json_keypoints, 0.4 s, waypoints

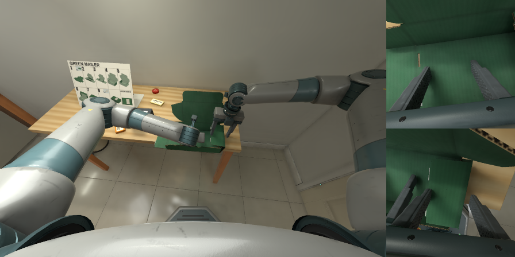R 534 -145 904, 1 10 -99, -8 -99 -10, 76. L 550 4 839, 54 -4 -84, -8 -100 0, 80. Base. Head 0 52. Camera 129 -1 1469, 61 0 -79, 0 -100 0
{"right": {"points": [533.0, -157.2, 1023.4, 537.7, -96.9, 909.2, 529.9, -192.4, 899.1]}, "left": {"points": [486.0, 8.6, 940.4, 546.5, -46.0, 839.2, 554.1, 53.3, 839.1]}, "base": [0.0, 0.0, 0.000], "head": [0.001, 0.907]}

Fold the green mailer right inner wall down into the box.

{"right": {"points": [533.7, -156.4, 1015.2, 537.7, -102.4, 901.6, 531.7, -177.5, 891.2]}, "left": {"points": [487.0, 10.3, 931.1, 545.8, -44.6, 829.1, 554.1, 54.8, 829.1]}, "head": [-0.001, 0.907]}
